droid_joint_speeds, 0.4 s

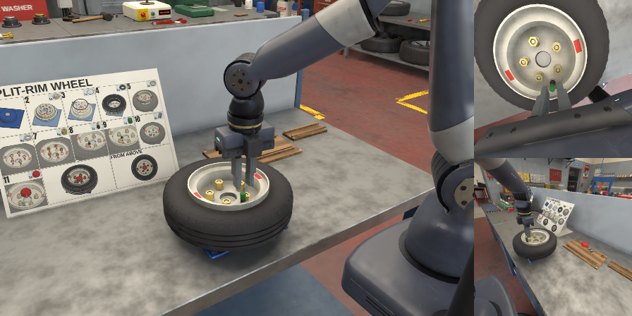R joints -39 26 96 0 57 46, 373 254 135, 0 0 -100, -13 -99 0, 18. Torso joints 530. Base. Camera -202 661 573, 73 -49 -48, -55 -83 2

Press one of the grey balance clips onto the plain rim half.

[0.46, 0.14, -0.28, -0.02, 0.15, -0.52, 0.84, 0.000, 0.000, 0.000, 0.000]
